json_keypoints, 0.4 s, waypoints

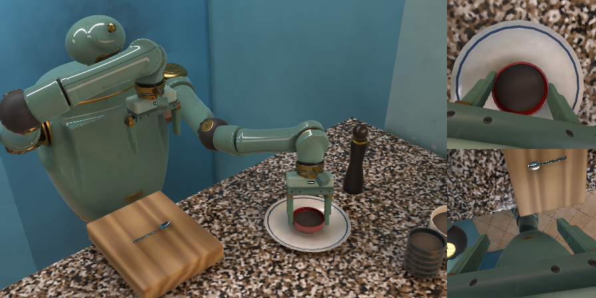R 348 -15 236, 0 0 -100, 0 -100 0, 110. L 644 228 33, 24 -20 -95, -64 -77 0, 79. Camera 1272 -523 851, -67 52 -53, 63 78 -3
{"right": {"points": [348.8, -15.3, 356.3, 348.5, 49.9, 236.4, 348.4, -80.1, 236.1]}, "left": {"points": [615.7, 251.8, 147.0, 612.5, 189.7, 33.0, 676.3, 265.8, 33.0]}}

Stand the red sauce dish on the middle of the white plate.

{"right": {"points": [348.9, -14.9, 356.2, 348.6, 50.3, 236.3, 348.5, -79.7, 236.1]}, "left": {"points": [615.3, 251.7, 138.4, 615.2, 193.4, 24.4, 672.7, 261.9, 24.4]}}
